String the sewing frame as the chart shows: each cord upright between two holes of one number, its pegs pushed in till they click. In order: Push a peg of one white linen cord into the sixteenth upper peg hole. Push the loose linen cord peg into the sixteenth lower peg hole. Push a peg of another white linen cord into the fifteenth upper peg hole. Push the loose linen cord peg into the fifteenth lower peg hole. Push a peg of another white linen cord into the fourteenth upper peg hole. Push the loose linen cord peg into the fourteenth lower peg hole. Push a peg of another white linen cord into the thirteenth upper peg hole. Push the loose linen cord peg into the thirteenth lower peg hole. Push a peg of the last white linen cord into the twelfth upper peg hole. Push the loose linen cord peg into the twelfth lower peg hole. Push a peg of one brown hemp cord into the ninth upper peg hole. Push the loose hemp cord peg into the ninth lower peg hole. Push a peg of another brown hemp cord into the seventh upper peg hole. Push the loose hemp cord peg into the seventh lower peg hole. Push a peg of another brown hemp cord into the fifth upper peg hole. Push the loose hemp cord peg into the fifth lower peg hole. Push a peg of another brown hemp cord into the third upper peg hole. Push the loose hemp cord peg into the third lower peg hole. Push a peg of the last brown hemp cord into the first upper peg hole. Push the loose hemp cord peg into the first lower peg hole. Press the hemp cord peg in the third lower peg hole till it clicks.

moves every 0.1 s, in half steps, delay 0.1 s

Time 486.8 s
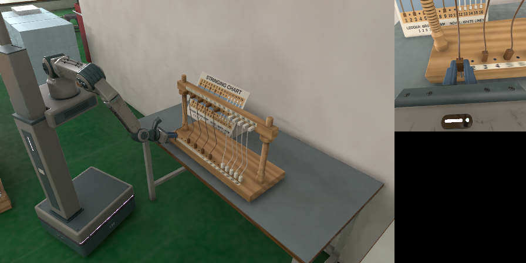C533 R470717582571537559564500423013e383620548

R520488516
R522494520
R524496519
R520496518
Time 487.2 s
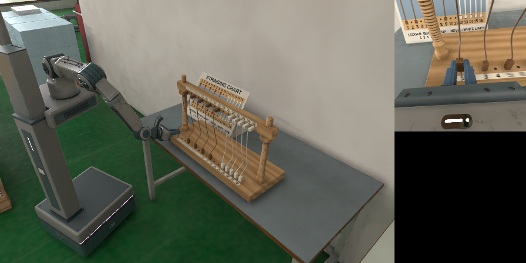C533 R475715585572535560564500423013e385620550

R516496514
R511498511
R509498507
hold
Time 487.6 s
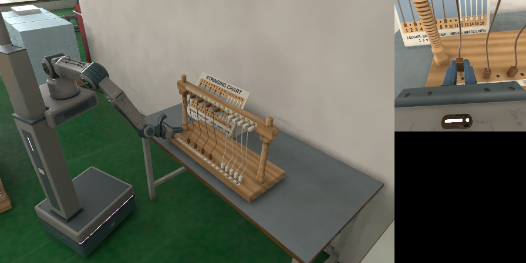C533 R478714588572535560564500423013e387620552

hold
hold
R500502500502500500500
R500506498
R500510498
